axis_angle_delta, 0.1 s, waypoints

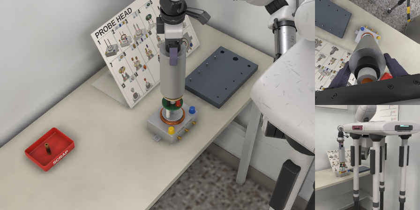R 601 45 337, 0 0 -100, -73 68 -1, 77. Base. Camera -97 766 1258, 48 -45 -76, -70 -72 -1

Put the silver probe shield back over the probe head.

position: 0.0 0.0 -0.3; gripper: 7.0
base: 0.1 0.0 0.0
